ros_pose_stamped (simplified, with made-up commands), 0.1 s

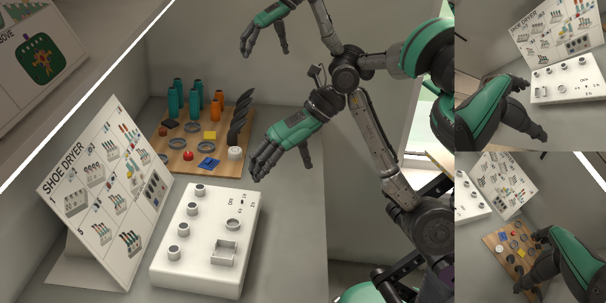R 445 -416 331, 0 0 -100, 100 0 0, 96, tips 15 -12 123, 21 106 124, 4 106 125, -13 107 122, -28 104 102. L 542 36 257, 0 0 -100, -100 0 0, 96, tips 15 12 123, 21 -106 124, 4 -106 125, -13 -107 122, -28 -104 102. Base. Camera 826 788 806, -19 -82 -54, -98 22 1
right_pose: {position: {x: 0.4452, y: -0.4155, z: 0.3311}, orientation: {x: 0.707, y: 0.707, z: 0.000, w: 0.000}}
right_gripper: {position: 0.0960}
right_thumb: {thumb_x: 0.0149, thumb_y: -0.0120, thumb_z: 0.1231}
right_index: {index_x: 0.0211, index_y: 0.1056, index_z: 0.1242}
right_middle: {middle_x: 0.0039, middle_y: 0.1062, middle_z: 0.1253}
right_ring: {ring_x: -0.0126, ring_y: 0.1067, ring_z: 0.1216}
right_little: {little_x: -0.0282, little_y: 0.1043, little_z: 0.1022}
left_pose: {position: {x: 0.5417, y: 0.0365, z: 0.2573}, orientation: {x: -0.707, y: 0.707, z: 0.000, w: 0.000}}
left_gripper: {position: 0.0960}
left_thumb: {thumb_x: 0.0150, thumb_y: 0.0120, thumb_z: 0.1231}
left_index: {index_x: 0.0211, index_y: -0.1057, index_z: 0.1242}
left_middle: {middle_x: 0.0040, middle_y: -0.1062, middle_z: 0.1253}
left_ring: {ring_x: -0.0126, ring_y: -0.1069, ring_z: 0.1215}
left_little: {little_x: -0.0281, little_y: -0.1044, little_z: 0.1022}
base: {forward: 0.0000, left: 0.0000, turn_left: 0.000}

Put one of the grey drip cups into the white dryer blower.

right_pose: {position: {x: 0.4458, y: -0.4158, z: 0.3307}, orientation: {x: 0.707, y: 0.707, z: 0.000, w: 0.000}}
left_pose: {position: {x: 0.5422, y: 0.0361, z: 0.2569}, orientation: {x: -0.707, y: 0.707, z: 0.000, w: 0.000}}
base: {forward: -0.0003, left: -0.0320, turn_left: 0.110}
